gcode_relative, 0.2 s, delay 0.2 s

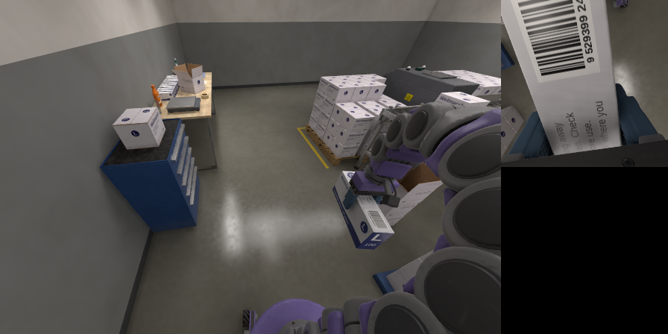R 388 -183 431, -1 0 -100, 0 100 0, 57. Base. Head 3 42. Camera 58 143 880, 74 4 -68, 5 -100 0

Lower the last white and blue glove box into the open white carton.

G91 G1 X-0.1 Y-0.4 Z0.0 A0.0 B0.0 C0.0 S47.6
M100 (base) 15.8 -4.0 -1.3
